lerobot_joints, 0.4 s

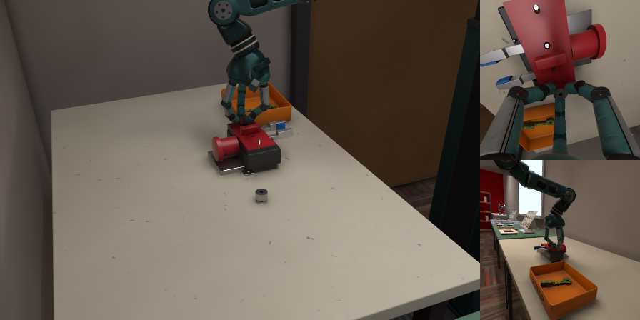R joints 17 36 39 11 -103 22, 509 -121 84, 13 -11 -99, 76 -63 17, 18, tips 0 -17 151, 15 9 151, -15 9 152. Torso joints 844. Base. Camera 782 850 535, -23 -84 -49, -96 28 -3
{"j1.pos": 17.1, "j2.pos": 36.4, "j3.pos": 38.6, "j4.pos": 11.2, "j5.pos": -103.2, "j6.pos": 22.1, "grip.pos": 12, "thumb_x.pos": 0.0, "thumb_y.pos": -17.0, "thumb_z.pos": 151.5, "index_x.pos": 15.2, "index_y.pos": 8.8, "index_z.pos": 151.0, "middle_x.pos": -15.0, "middle_y.pos": 8.7, "middle_z.pos": 151.7, "t1.pos": 844.3, "forward.pos": 0.0, "left.pos": 0.0, "turn_left.pos": 0.0}

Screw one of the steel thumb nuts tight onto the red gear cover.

{"j1.pos": 19.1, "j2.pos": 31.9, "j3.pos": 47.3, "j4.pos": 26.8, "j5.pos": -93.3, "j6.pos": 61.7, "grip.pos": 2, "thumb_x.pos": 0.0, "thumb_y.pos": 6.7, "thumb_z.pos": 137.6, "index_x.pos": -12.8, "index_y.pos": -7.2, "index_z.pos": 131.1, "middle_x.pos": 14.9, "middle_y.pos": -9.3, "middle_z.pos": 128.8, "t1.pos": 844.3, "forward.pos": 0.2, "left.pos": 0.0, "turn_left.pos": 0.0}
